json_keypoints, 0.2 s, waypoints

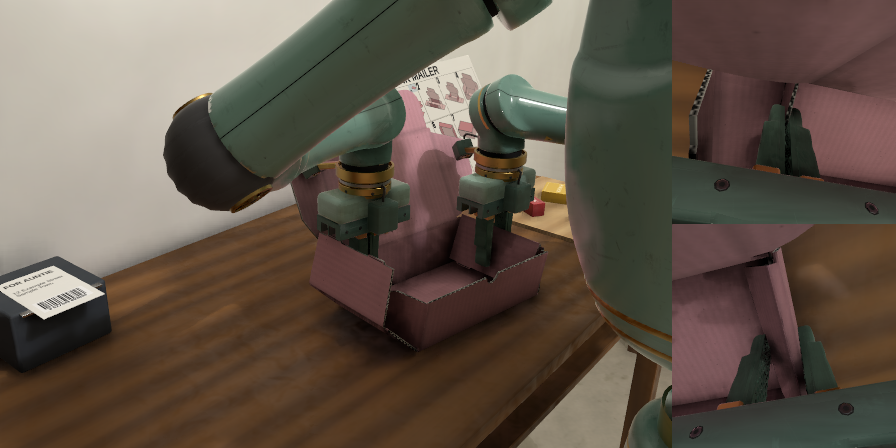R 380 -15 39, 0 0 -100, 18 -98 0, 26. L 370 204 57, -1 0 -100, 16 -99 0, 2. Base. Camera -317 619 463, 81 -44 -38, -48 -88 0
{"right": {"points": [380.3, -15.0, 158.9, 376.0, 7.5, 38.9, 384.2, -37.3, 38.9]}, "left": {"points": [370.6, 203.1, 177.2, 371.6, 192.7, 57.2, 368.2, 214.3, 57.3]}, "base": [0.0, 0.0, 0.000]}

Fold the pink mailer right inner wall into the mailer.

{"right": {"points": [381.7, -18.9, 152.5, 378.3, -1.4, 32.6, 384.7, -36.4, 32.5]}, "left": {"points": [371.7, 203.0, 173.9, 371.4, 192.9, 53.9, 368.4, 212.7, 53.9]}}
